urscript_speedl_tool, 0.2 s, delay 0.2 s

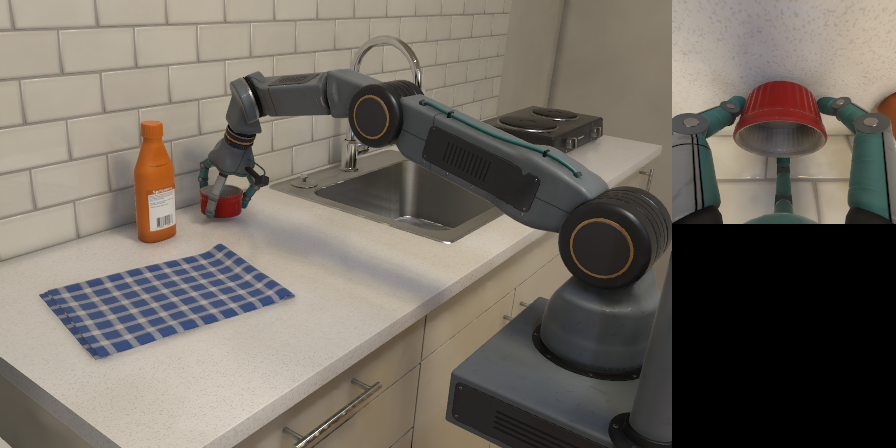R -225 464 1318, -31 92 25, -90 -20 -39, 85, tips 0 -55 147, 44 24 146, -41 22 147. Camera 1412, 2 36 93, 100 -5 0

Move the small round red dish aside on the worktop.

speedl(in_tool([0.001, -0.001, 0.001, 0.00, 0.00, 0.00]), a=5)
rq_move(130)
set_thumb([0.000, 0.000, 0.000])
set_index([0.000, 0.000, 0.000])
set_middle([0.000, 0.000, 0.000])
